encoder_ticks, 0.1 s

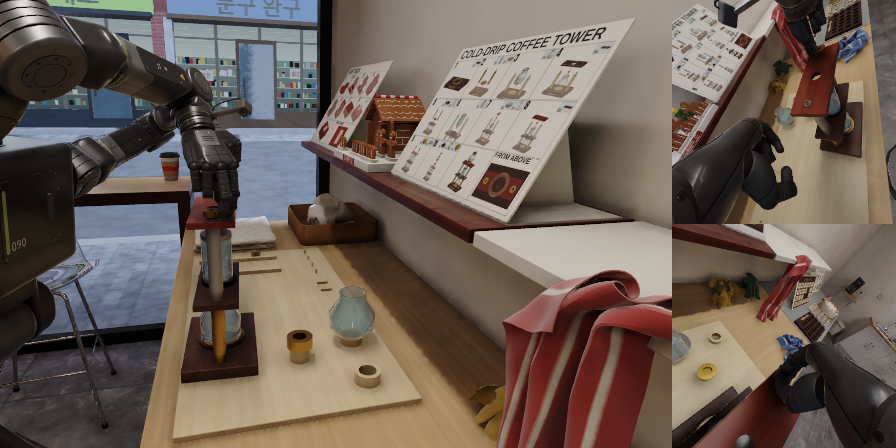R joints 139 4 -108 92 106 -104 131, 440 -16 1091, 1 -1 -100, 57 -82 1, 0, tips 19 48 119, 24 57 125, 7 59 124, -10 42 57, -22 42 52. L joints 146 77 -106 126 108 -74 17, 363 253 1093, 0 0 -100, -82 57 0, 11, tips 17 -28 107, 17 -65 108, 7 -43 74, -10 -40 66, -22 -39 59. Torso joints 236. Base. Camera 642 -770 1281, 0 96 -27, 100 1 2
3626,2092,824,3095,3249,868,3540,0,19,48,119,24,57,125,7,59,124,-10,42,57,-22,42,52,3704,2927,842,3487,3278,1203,2247,11,17,-28,107,17,-65,108,7,-43,74,-10,-40,66,-22,-39,59,236,0,0,2048

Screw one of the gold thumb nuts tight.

3620,2155,861,3185,3174,940,3408,36,15,20,125,24,73,126,7,73,125,-10,41,62,-21,40,58,3704,2924,842,3488,3278,1203,2249,11,17,-28,106,17,-65,108,7,-43,74,-10,-40,66,-21,-39,59,236,0,0,2049
